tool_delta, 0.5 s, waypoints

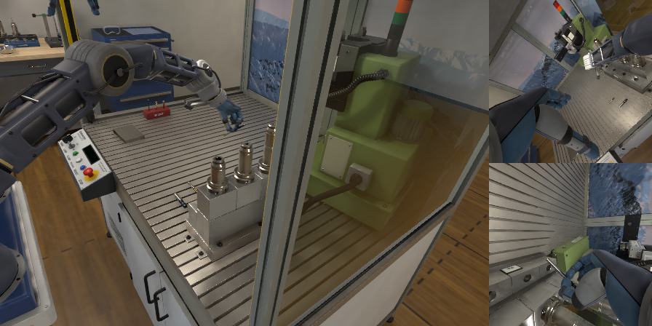R 1 452 902, 37 84 -40, 55 15 82, 0, tips 15 31 91, 16 45 91, 5 38 54, -9 36 48. L -414 117 839, 0 100 0, -80 0 -60, 81, tips 13 10 103, 18 -89 104, 3 -89 105, -11 -90 102. Camera 755, 4 54 84, 100 -7 0

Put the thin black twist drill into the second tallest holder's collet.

R398479438503464478501t500504499i501497498m500500500r500500500 L500500500500500500500
